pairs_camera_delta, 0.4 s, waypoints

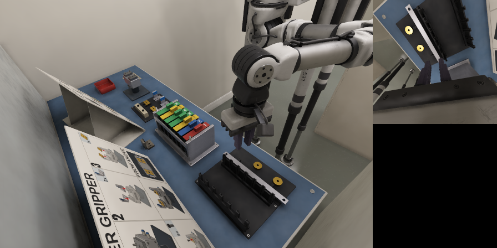R 154 51 500, 12 72 69, -92 34 -19, 20. Base. Camera 535, -12 -72 -68

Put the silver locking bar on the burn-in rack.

position x=+46 y=+60 z=+2 rotation rx=-2.0 ry=-10.7 rz=-10.3 | base forward=-1 left=+0 turn_left=+0.0
